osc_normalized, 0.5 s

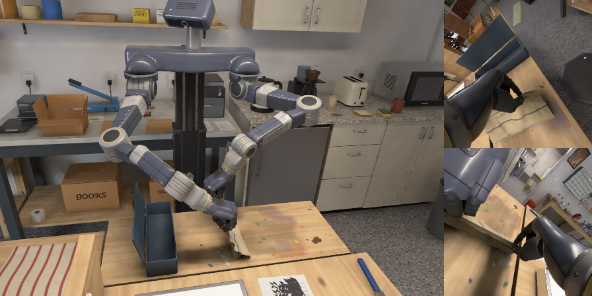R 568 46 103, 0 20 -98, 4 98 20, 0, tips 16 40 123, 16 54 124, 7 45 63, -10 43 56, -22 41 51. L 409 41 102, 0 14 -99, -2 99 14, 0, tips 16 -40 123, 16 -55 124, 6 -45 63, -10 -43 56, -22 -42 51. Base. Camera 1336 -169 777, -87 21 -44, 21 98 5

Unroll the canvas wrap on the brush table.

[-0.006, -0.181, -0.268, 0.007, -0.003, 0.031, 1.00, 0.000, 0.000, 0.000, 0.000, 0.000, 0.000, 0.000, 0.000, 0.000, 0.000, 0.000, 0.000, 0.000, 0.000, 0.000, 0.000, -0.184, -0.271, 0.168, -0.002, -0.031, 1.00, 0.000, 0.000, 0.000, 0.000, 0.000, 0.000, 0.000, 0.000, 0.000, 0.000, 0.000, 0.000, 0.000, 0.000, 0.000, 0.000, 0.000, 0.000]
